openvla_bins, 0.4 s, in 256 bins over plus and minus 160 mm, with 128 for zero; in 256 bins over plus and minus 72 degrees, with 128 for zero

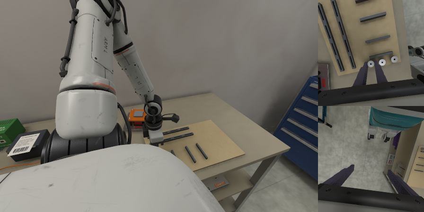R 319 203 32, 0 84 55, -34 -51 79, 128. L -20 214 612, 0 84 54, 23 53 -82, 25. Base. Head 70 33. Camera 1393, 0 -84 -54

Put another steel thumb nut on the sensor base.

128 128 128 128 128 128 255 128 105 113 128 124 125 0 128 128 128 128 128
